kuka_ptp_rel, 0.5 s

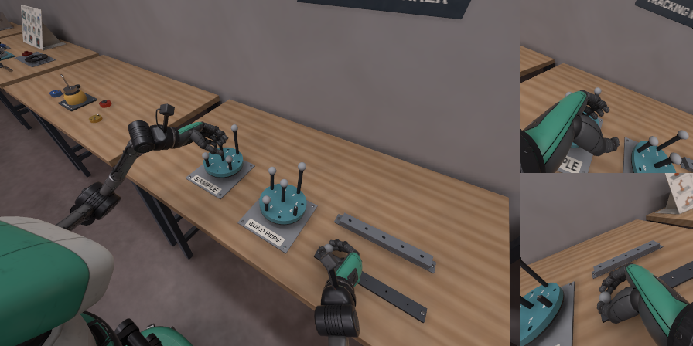R joints 113 89 -96 117 -119 31 -81, 617 -307 51, 46 66 -59, 82 -57 0, 17, tips 15 30 124, 24 60 125, 6 64 125, -10 40 59, -21 39 53. L joints 81 31 -30 109 39 -85 94, 657 93 200, 42 -70 -58, -85 -52 1, 52, tips 15 -14 125, 21 -80 126, 4 -81 125, -12 -81 122, -27 -83 109. Torso joints 111. Base. Camera 273 -346 652, 56 43 -71, 59 -81 -3

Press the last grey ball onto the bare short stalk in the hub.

R: PTP_REL {A1 7.56, A2 -15.15, A3 -0.73, A4 1.86, A5 -12.33, A6 17.38, A7 23.39}
R: GRIP(2.2)
R: SET_ring({ring_x -0.9, ring_y 1.6, ring_z -2.1})
R: SET_little({little_x -0.3, little_y 1.0, little_z -1.2})
L: PTP_REL {A1 -0.24, A2 0.00, A3 -0.10, A4 0.00, A5 -0.12, A6 0.15, A7 0.03}
L: GRIP(51.7)
SET_torso({t1 1.1})
